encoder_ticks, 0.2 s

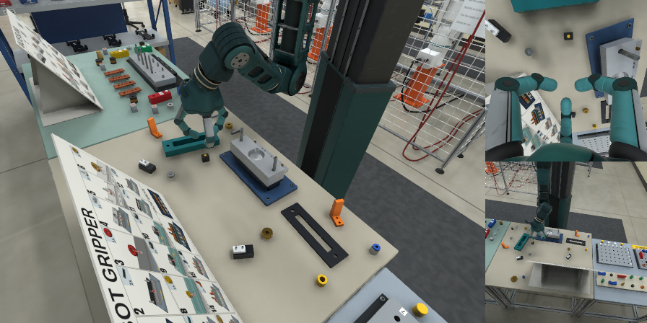R joints -42 -8 137 -34 -104 -133, 298 126 133, -1 3 -100, -94 34 2, 31, tips 0 -24 137, 20 12 136, -21 12 136. Torso joints 737. Base. Camera 298 659 551, -13 -72 -68, -99 14 4
1565,1956,3602,1657,860,535,31,0,-24,137,20,12,136,-21,12,136,737,0,0,2048

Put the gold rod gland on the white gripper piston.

1582,1962,3598,1660,863,529,31,0,-24,137,21,12,136,-20,11,136,737,0,0,2048
